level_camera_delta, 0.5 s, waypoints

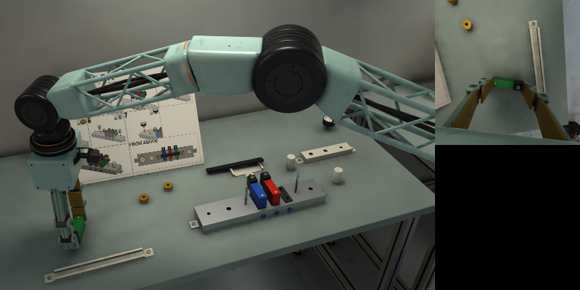R -331 782 756, 0 100 0, 3 0 -100, 81. Camera 823, 1 58 81, 100 -1 0

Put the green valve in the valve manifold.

R520444506500513504490
